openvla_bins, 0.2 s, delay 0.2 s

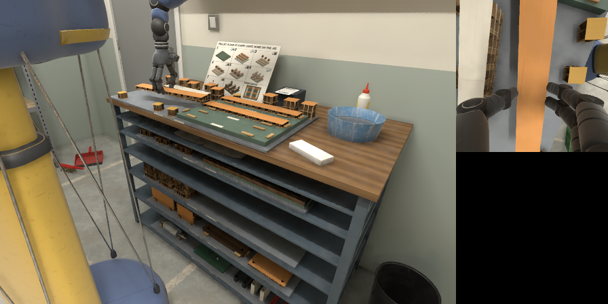R -298 -307 1233, -1 88 47, -48 40 -78, 50, tips 0 -37 176, 15 36 178, -15 36 178. Base. Camera 1267, 1 -89 -46

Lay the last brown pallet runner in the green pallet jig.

157 142 98 128 132 130 59 128 128 128 128 128 128 128 128 128 128 128 128
